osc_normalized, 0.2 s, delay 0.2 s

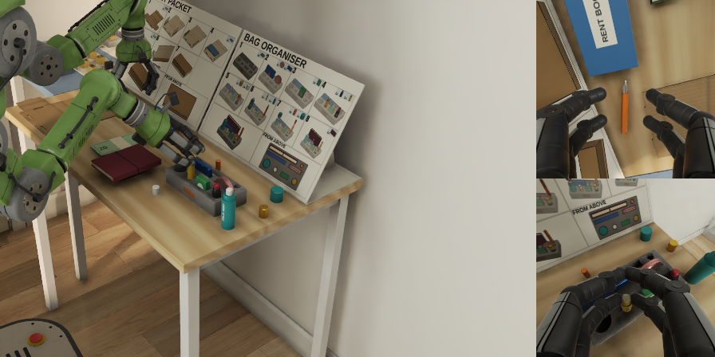R 504 -93 105, 71 -29 -64, -38 -93 0, 0, tips 18 -6 146, 18 6 145, -18 12 147, -18 -11 147. L 558 342 70, 0 -1 -100, -99 15 0, 45, tips 18 30 146, 18 -30 146, -18 -31 147, -18 30 147. Base. Camera -134 -1261 878, 50 69 -53, 83 -56 6

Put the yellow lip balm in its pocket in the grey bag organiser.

[0.000, -0.001, -0.002, 0.000, 0.000, 0.000, 1.00, 0.000, 0.000, 0.000, 0.000, 0.000, 0.000, 0.000, 0.000, 0.000, 0.000, 0.000, 0.000, 0.000, 0.000, 0.000, 0.000, 0.000, 0.000, 0.29, 0.000, 0.000, 0.000, 0.000, 0.000, 0.000, 0.000, 0.000, 0.000, 0.000, 0.000, 0.000, 0.000, 0.000, 0.000]
